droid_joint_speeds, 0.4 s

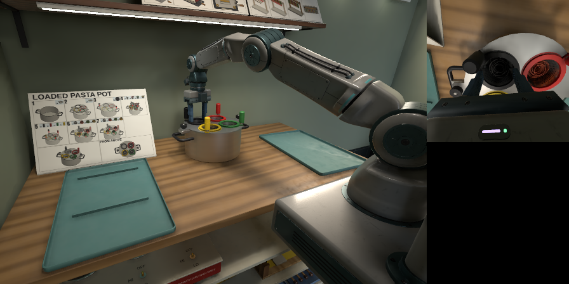R joints -21 62 -19 45 17 75 -8, 737 169 1033, 0 0 -100, 25 -97 0, 60. Torso joints 615. Base. Camera -141 531 1308, 83 -42 -38, -44 -90 2

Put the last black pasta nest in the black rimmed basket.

[0.00, -0.02, 0.00, -0.04, -0.01, 0.05, 0.01, 0.45, 0.000, 0.000, 0.000, 0.000]
